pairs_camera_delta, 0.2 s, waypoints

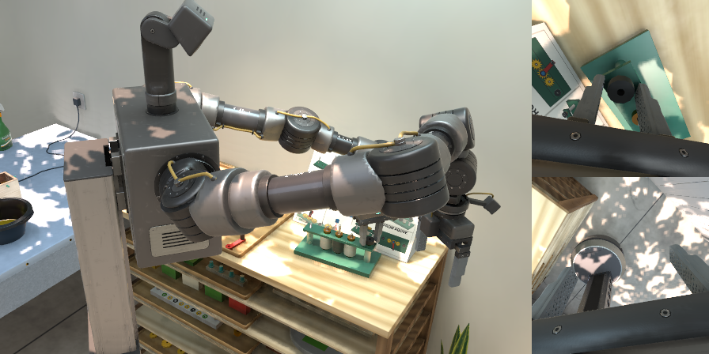R 344 171 1078, -2 88 47, 30 46 -84, 110. L 315 188 1622, -1 88 47, -94 15 -31, 38. Base. Camera 1029, 2 -88 -47

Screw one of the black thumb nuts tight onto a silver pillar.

R: position x=+0 y=+0 z=+0 | L: position x=-1 y=+0 z=+0 rotation rx=+0.4 ry=-24.7 rz=-13.3
